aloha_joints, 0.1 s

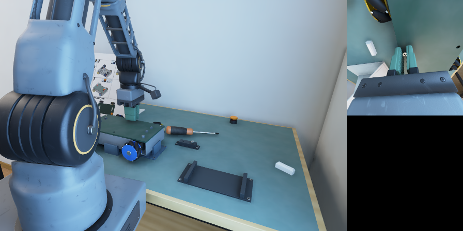R joints -9 22 116 0 42 102, 460 59 87, 0 0 -100, -100 6 0, 10. Torso joints 516. Base. Camera -190 -256 362, 91 23 -35, 26 -97 3
[-0.149, 0.376, 2.020, -0.006, 0.741, 1.784, 0.10, 0.516, 0.000, 0.000, 0.000]

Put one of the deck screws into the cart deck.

[-0.149, 0.377, 2.019, -0.007, 0.743, 2.095, 0.08, 0.516, 0.000, 0.000, 0.000]
